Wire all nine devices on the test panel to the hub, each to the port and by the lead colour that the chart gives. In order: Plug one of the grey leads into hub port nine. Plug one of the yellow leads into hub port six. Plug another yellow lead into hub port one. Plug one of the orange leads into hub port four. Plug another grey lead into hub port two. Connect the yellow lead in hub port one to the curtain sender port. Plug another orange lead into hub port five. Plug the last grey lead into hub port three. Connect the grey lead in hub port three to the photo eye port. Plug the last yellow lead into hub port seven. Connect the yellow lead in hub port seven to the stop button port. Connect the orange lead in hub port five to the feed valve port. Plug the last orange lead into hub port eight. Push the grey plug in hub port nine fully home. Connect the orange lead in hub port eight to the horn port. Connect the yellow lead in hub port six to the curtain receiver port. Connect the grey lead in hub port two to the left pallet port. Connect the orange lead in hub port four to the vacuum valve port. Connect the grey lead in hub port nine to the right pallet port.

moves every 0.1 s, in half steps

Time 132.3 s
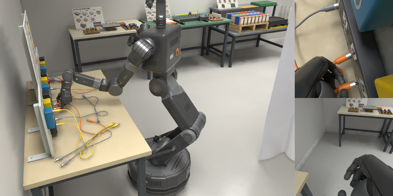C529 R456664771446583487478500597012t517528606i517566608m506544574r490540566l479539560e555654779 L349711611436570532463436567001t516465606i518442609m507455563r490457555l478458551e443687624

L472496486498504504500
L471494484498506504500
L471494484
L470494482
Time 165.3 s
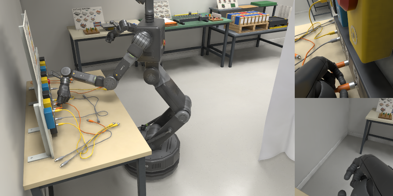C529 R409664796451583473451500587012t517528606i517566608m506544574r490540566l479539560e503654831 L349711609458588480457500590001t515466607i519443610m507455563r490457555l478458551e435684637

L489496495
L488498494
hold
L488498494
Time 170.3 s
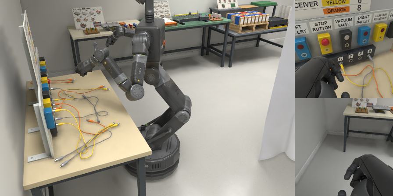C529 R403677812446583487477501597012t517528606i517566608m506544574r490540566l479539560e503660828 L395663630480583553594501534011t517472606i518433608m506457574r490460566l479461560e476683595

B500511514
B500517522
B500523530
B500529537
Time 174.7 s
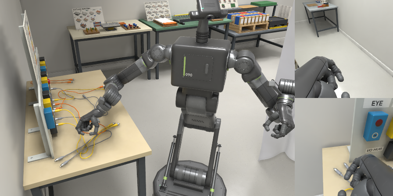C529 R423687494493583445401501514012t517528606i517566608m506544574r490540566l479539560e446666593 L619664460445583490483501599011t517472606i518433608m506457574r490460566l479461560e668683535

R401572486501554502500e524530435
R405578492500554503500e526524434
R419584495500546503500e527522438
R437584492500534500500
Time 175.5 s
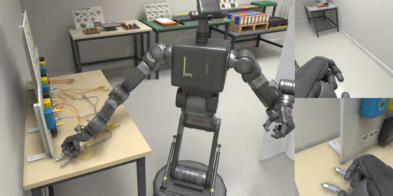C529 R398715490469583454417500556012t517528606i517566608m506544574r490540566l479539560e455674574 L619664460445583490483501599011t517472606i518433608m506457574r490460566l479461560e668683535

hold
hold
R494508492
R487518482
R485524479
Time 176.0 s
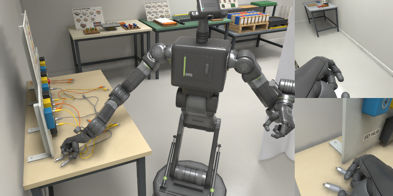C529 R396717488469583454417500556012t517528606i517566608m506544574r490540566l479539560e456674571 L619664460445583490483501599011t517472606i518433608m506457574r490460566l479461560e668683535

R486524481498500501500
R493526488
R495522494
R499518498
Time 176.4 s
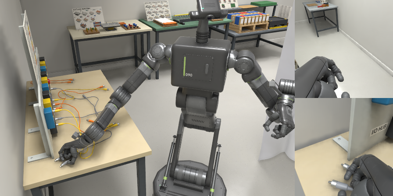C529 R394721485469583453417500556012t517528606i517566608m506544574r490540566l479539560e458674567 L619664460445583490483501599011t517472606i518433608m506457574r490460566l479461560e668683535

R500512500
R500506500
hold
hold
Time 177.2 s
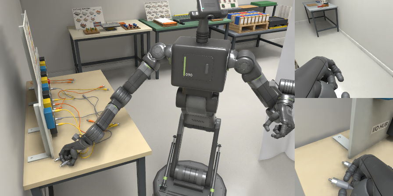C529 R394723485469583453417500556006t517532606i518562608m507544574r490540566l479539560e458675566 L619664460445583490483501599011t517472606i518433608m506457574r490460566l479461560e668683535

Rt500502500i501495500
Rt500498500i500499500
Rt501505497i501493496m500500499r500500499l500500499
Rt501512494i502487492m500500497r500500497l500500497
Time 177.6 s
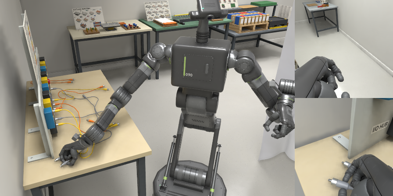C529 R394723485469583453417500556004t517532606i518559608m507544573r490540566l479539559e458675566 L619664460445583490483501599011t517472606i518433608m506457574r490460566l479461560e668683535

Rt502517491i503484490l501500497
Ri503485491m500500497r500500497
Rt502516492m500500497r500500497l501501497
Ri503484491m500500497
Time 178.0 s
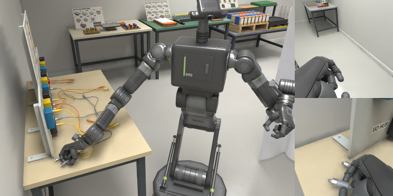C529 R394723485469583453417500556002t517534606i519557607m507544569r490540562l479539556e458675566 L619664460445583490483501599011t517472606i518433608m506457574r490460566l479461560e668683535

Rm500500497r500500497l500500498
R500496500t502516491m500500497r500500497l500500498
R502478499
R504454499t502515492i503485492m500500497r500501498l500501498
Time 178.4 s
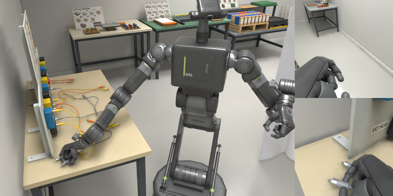C529 R394722485469583453417500556001t517534606i518557607m507544566r490540559l479540553e458675567 L619664460445583490483501599011t517472606i518433608m506457574r490460566l479461560e668683535

R510424503500502500500t502510495i502489495m500500497r500501498l500501498e481484514
R514402509500504500500t501507496i501492496e475480516
R515388517501508502500t502508496i502491495m500501499r500501499l500501499e473476514
R518388524502510499500t501510495i502489494
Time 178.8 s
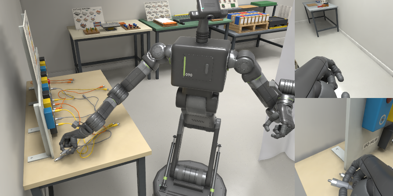C529 R397704487467583455419500558002t517534606i518557608m507544563r490541557l478541551e454671570 L619664460445583490483501599011t517472606i518433608m506457574r490460566l479461560e668683535

R512388536502512499500t502512494i503487493r499502499
R504394549503514498500t502514493i503486492
R494404564503518498500t502515492i503485491
R485414575503518498500t503517491i504484490
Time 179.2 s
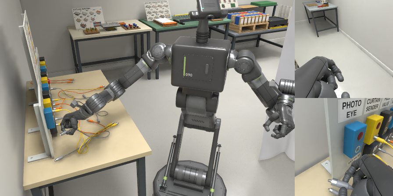C529 R398685495464584458424500565002t517534606i518557608m507545563r490542556l478542551e449666573 L619664460445583490483501599011t517472606i518433608m506457574r490460566l479461560e668683535

R474430586503518498500e469468545
R464440596503518498500
R457454601502520496500t502517490
R454464603502520496500t502515491i503486491
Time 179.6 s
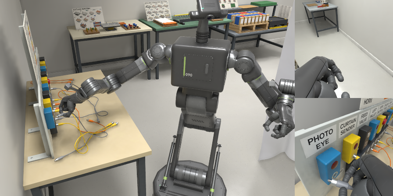C529 R391670516460585465434500575002t517534606i518557608m507545563r490542556l478542551e443660584 L619664460445583490483501599011t517472606i518433608m506457574r490460566l479461560e668683535

R452476604503518498500t502513493i503487493r500501499
R452484604503518498500t502512494i503488493
R454496603503518498500t501507496i501492496m500500499e492476570
R458506605503520498500i502492496e496478572
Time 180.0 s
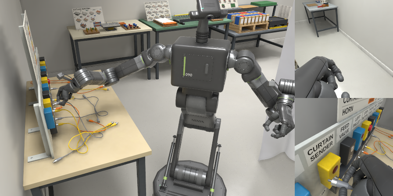C529 R381667538458586472444500583002t517534606i518557608m507545563r490543556l478542551e440656598 L619664460445583490483501599011t517472606i518433608m506457574r490460566l479461560e668683535

R462520604502520496500
R468532602502520496500
R475546598503518498500m500500501
R483558592503518498500t501508496i501490495
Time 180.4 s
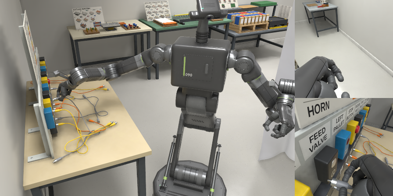C529 R373674559457588478456500590002t517534606i519557608m507545562r490543556l478542551e442656611 L619663461445583490483501599011t517472606i518433608m506457574r490460566l479461560e668683535

R490572584503518498500t501510495i501489494
R494582576502516499500t502512494i502487493
R497592567502514499500t502514493i503486492e535534534
R498596558502512499500t501509495i502490494m500500499e532530526
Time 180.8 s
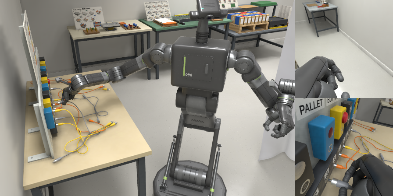C529 R371691576456588484466500594002t517534606i518557608m507545563r490543556l478542551e449663620 L619663461445583490483501599011t517472606i518433608m506457574r490460566l479461560e668683535

R494598546502508499500t501508497i502492496e528528514
R486592532502504499500t501508496i502491495e520526500
R475566513t501510495i502489494e505514486
R472538498t502512494i502488493m500500501e495506479
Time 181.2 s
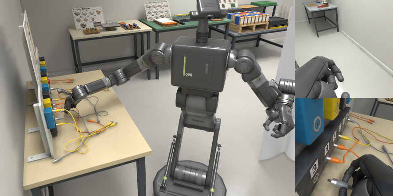C529 R369708584457589486470500595002t517534607i519557608m507545562r490543556l478542551e453668620 L619663461445583490483501599011t517472606i518433608m506457574r490460566l479461560e668683535

R480512493t502514493i503486492e493500483
Rt502516491i503485490e496500495
Rt501512494i501489494
Rt501508496i502492496m500500499
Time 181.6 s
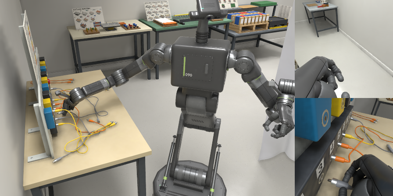C529 R366712583456589486470500595002t517534606i518557608m507545563r490543556l478542551e452668618 L619664460445583490483501599011t517472606i518433608m506457574r490460566l479461560e668683535

hold
hold
hold
hold
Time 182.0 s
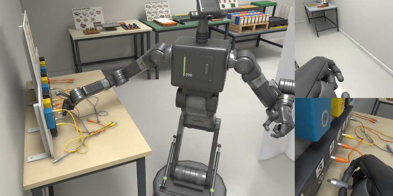C529 R366712583456589486470500595002t517534606i520557608m507545562r490543556l478542551e452668618 L619663461445583490483501599011t517472606i518433608m506457574r490460566l479461560e668683535

hold
hold
hold
R496498495
R494498495
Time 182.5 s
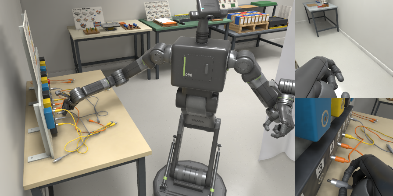C529 R365712583456589486470500595002t517534606i520557608m507545562r490543556l478542551e452668618 L619663461445583490483501599011t517472606i518433608m506457574r490460566l479461560e668683535

R488498494
R488498494
R488498494
R490498493
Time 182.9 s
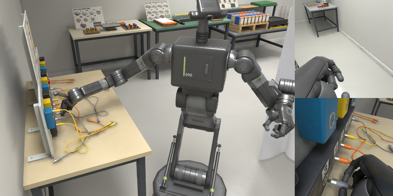C529 R363712582456589486470500595002t517534606i520557608m507545562r490543556l478542551e451668616 L619663461445583490483501599011t517472606i518433608m506457574r490460566l479461560e668683535

R491498494
R492498496
R494498495500502503500
R492500493498502504500t502510495i501490494m500500501
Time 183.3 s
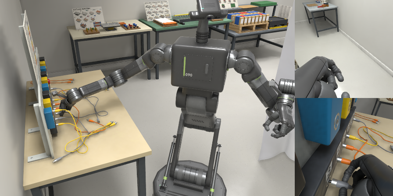C529 R361712582456589487470500595002t517534606i520557608m507545562r490543556l478542551e450667614 L619663461445583490483501599011t517472606i518433608m506457574r490460566l479461560e668683535

R492500493496502505500t503511494i501488493
R491498494499500506500t503513493i502487492
R491496494499500506500t503515492i502486491
R490498493498500504500t503516491i503485491
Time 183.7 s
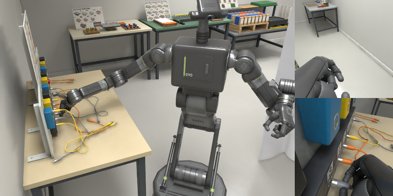C529 R361712581453587486471500596002t516534606i518557608m507545563r490543556l478542551e451668614 L620664461445583490483501599011t517472606i518433608m506457574r490460566l479461560e668683535

R490498493498500504500t504517491i503484491
R489496491498500504500i503484490
R489496491
R487496492
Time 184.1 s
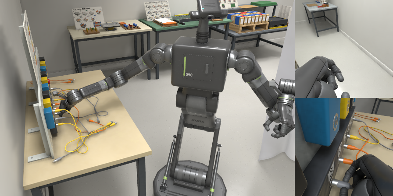C529 R360712581451586485472500596002t516534606i518557608m507545563r490543556l478542551e451668613 L620664461445583490483501599011t517472606i518433608m506457574r490460566l479461560e668683535

R488496494
R490496493
hold
hold
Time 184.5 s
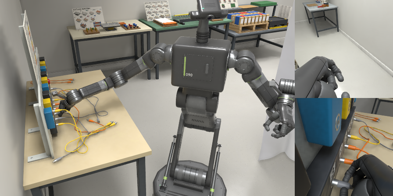C529 R359712581451586485472500596002t516534606i518557608m507545563r490543556l478542551e450668613 L620663461445583490483501599011t517472606i518433608m506457574r490460566l479461560e668683535

hold
R495496496
R500498497
R504498499
R507498500t504513493i503488493
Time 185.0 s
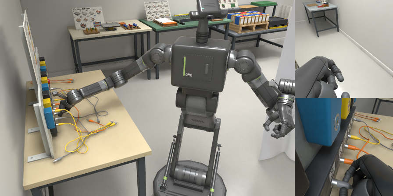C529 R360712581451586485471500596002t517534606i518557608m507545563r490543556l478542551e451668614 L619663460445583490483501599011t517472606i518433608m506457574r490460566l479461560e668683535

R503498498t501505498i501495498
Rt499500500i500501500
R500496497t499499500
R502492499t499498499i500501499
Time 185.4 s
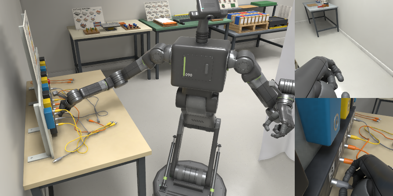C529 R360712581451586485471501596004t516533607i518559608m507545563r490543556l478542551e451669614 L619663461445583490483501599011t517472606i518433608m506457574r490460566l479461560e668683535

R511474502t499497500i500501499
R526454498t499494501i499506499m500499502r500499501l500499501e503488528
R547442473501498502500t501495501i499507500m500499505r500499502e504490522
R559444442501494502500t501498499m500498507r500498506l501498505e500498503
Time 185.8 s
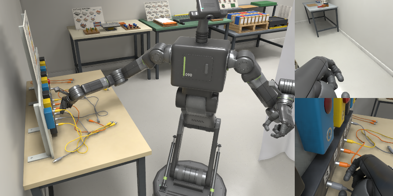C529 R365704580451586485471500596012t516527607i518564607m507544565r490542557l478541551e451667618 L619663461445583490483501599011t517472606i518433608m506457574r490460566l479461560e668683535

R548464403500488500500i500502500m500499507r500499504l501499504e493504470
R530484374498482501500m500500506r500499506e485508442
R520496361500478503500t501500500r500499505l500500502e484510427
R524502364500474503500
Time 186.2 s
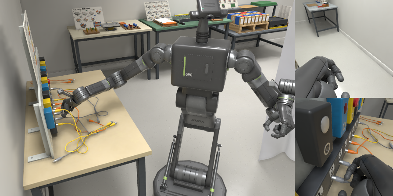C529 R372699560451585480462500593012t517528606i518566607m507543573r490541563l479540555e449668608 L619664460445583490483501599011t517472606i518433608m506457574r490460566l479461560e668683535

R537500364498472501500l500500502
R548502369497474502500r500500501
R559506370498474504500m500500501l500500502
R561508374498474504500e514518435
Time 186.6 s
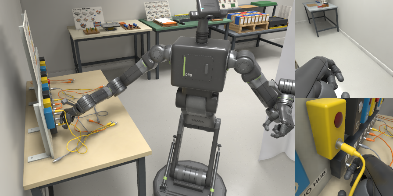C529 R382700530455584469444500583012t517528606i518566607m507543574r490540566l478540558e451673593 L619663461445583490483501599011t517472606i518433608m506457574r490460566l479461560e668683535

R559510373500474503500e517514431
R548516376500476503500t500500501l501500501e519510424
R521536386498482501500t500500501e521508420
R492556404500486500500
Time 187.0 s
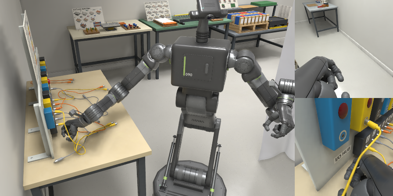C529 R391703508458582462432500574010t518530606i518566607m507543574r490540566l479539559e454675579 L619663461445583490483501599011t517472606i518433608m506457574r490460566l479461560e668683535

R481562437t499498501
R485554466501496502500t499497501
R492532489
R496514498i499499501
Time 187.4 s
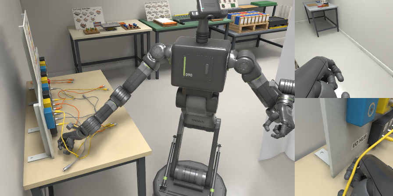C529 R389714496460582459429500570011t517529607i518566607m507543574r490540566l479539559e458675570 L619664460445583490483501599011t517472606i518433608m506457574r490460566l479461560e668683535

Rt500498500i500499501
hold
Rt500499499i500500499
hold
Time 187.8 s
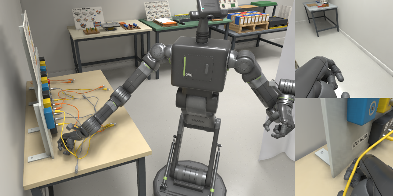C529 R389714496460582459429500570013t517527607i517566608m507543574r490540566l479539559e458675570 L619664460445583490483501599011t517472606i518433608m506457574r490460566l479461560e668683535

hold
hold
Rt500501500
hold
hold
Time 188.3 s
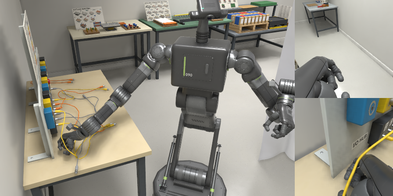C529 R389714496460582460429500570012t517528606i517566607m507543574r490540566l479539559e458675570 L619664460445583490483501599011t517472606i518433608m506457574r490460566l479461560e668683535

hold
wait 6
Rt500499500
Rt500499501
hold
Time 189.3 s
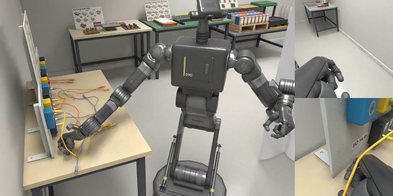C529 R389714496460582460429500570012t517528606i517566607m507543574r490540566l479539559e458675570 L619664460445583490483501599011t517472606i518433608m506457574r490460566l479461560e668683535

hold
hold
hold
hold
hold
Rt500499499
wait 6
Rt500500501
hold
R506498505502500499500
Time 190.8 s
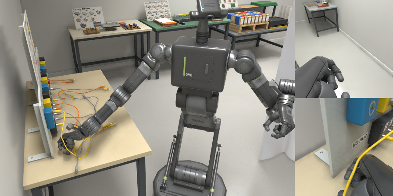C529 R389714497460582460429500570012t517528607i517566607m507543574r490540566l479539559e458675570 L619664460445583490483501599011t517472606i518433608m506457574r490460566l479461560e668683535

R519494516503500498500
R533490528505498494500
R543488535513494488500
R549484536520490483500
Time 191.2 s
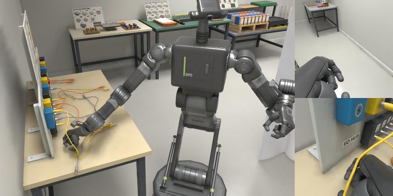C529 R396713503466587464427500568012t517528607i517566607m507543574r490540566l479539559e457677576 L619664460445583490483501599011t517472606i518433608m506457574r490460566l479461560e668683535

R551482532522490479500e487492527
R550478531522490479500
R550476528523490478500
R552474527523490481500
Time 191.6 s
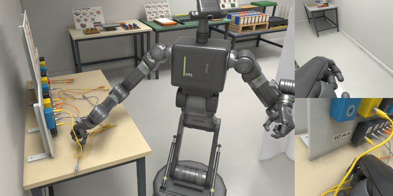C529 R406709509479594474423500563012t517527607i517566607m507543574r490540566l479539559e455676580 L619664460445583490483501599011t517472606i518433608m506457574r490460566l479461560e668683535

R555472524520492483500
R554472523515494489500
R553470516506496495500e467466519
R551470512e431418528
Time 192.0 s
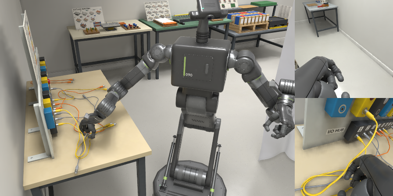C529 R419703513487598483420500559012t517527607i517566607m507543574r490540566l479539559e452673583 L619664460445583490483501599011t517472606i518433608m506457574r490460566l479461560e668683535

R542472514500500497500e425398523
R533478515e447414512
R519488509e474452504
R507496502
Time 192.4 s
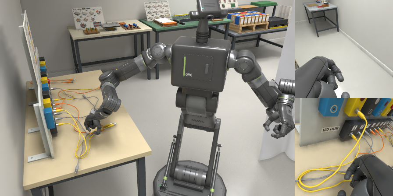C529 R424699516487598483420500560012t517527607i517566607m507543574r490540566l479539559e441657586 L619663460445583490483501599011t517472606i518433608m506457574r490460566l479461560e668683535

R502500499502500499500
hold
hold
R500498500
hold
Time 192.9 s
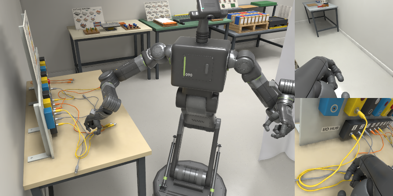C529 R425699516488598484420500560012t517527607i517566607m507543574r490540566l479539559e441657586 L619664460445583490483501599011t517472606i518433608m506457574r490460566l479461560e668683535

R504490485e498492487
R507482462498496501500e496484468
R508474440494480505500e495482466
R506470424488462507500e495484479
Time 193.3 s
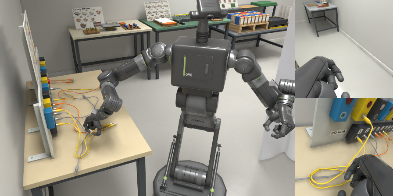C529 R426697509488597481417500555012t517527607i517566607m507543574r490540566l479540559e440655581 L619664460445583490483501599011t517472606i518433608m506457574r490460566l479461560e668683535

R498476420483450507500e494486495
R487488421480444507500
R476502423479442505500
R474512427478442504500
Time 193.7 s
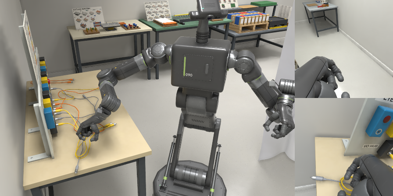C529 R424694490495593464401501515012t517527607i517566607m507543574r490540566l479539559e439652581 L619664460445583490483501599011t517472606i518433608m506457574r490460566l479461560e668683535

R473518426477442502500
R472520421478444501500
R476520426483458500500
R481516437489476498500e508506470
